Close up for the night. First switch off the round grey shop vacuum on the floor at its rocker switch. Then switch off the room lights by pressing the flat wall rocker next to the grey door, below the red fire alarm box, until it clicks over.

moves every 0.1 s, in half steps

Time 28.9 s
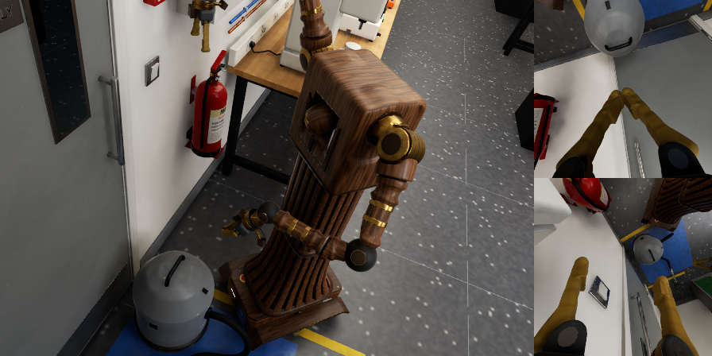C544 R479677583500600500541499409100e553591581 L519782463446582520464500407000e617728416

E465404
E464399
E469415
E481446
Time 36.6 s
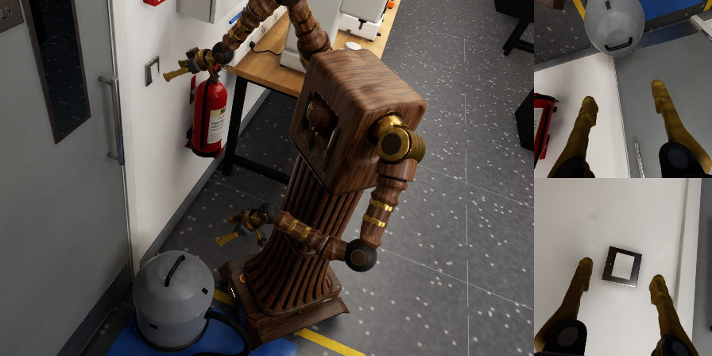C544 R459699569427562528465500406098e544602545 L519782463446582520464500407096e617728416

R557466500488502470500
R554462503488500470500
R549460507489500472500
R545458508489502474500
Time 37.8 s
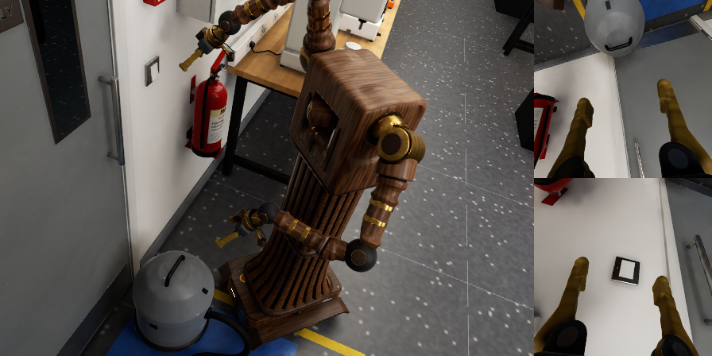C544 R472688570446582521464500407100e562594543 L519782463446582520465500406100e617728416

hold
hold
hold
hold
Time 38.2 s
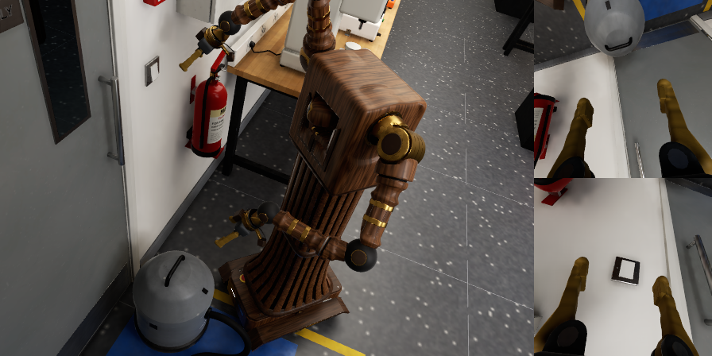C544 R472688570446582521464500407100e562594543 L519782463446582520465500406100e617728416

hold
hold
hold
hold
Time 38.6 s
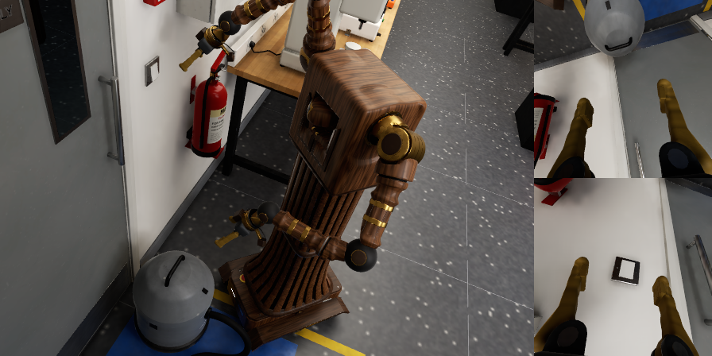C544 R472688570446582521464500407100e562594543 L519782463446582520465500406100e617728416

done
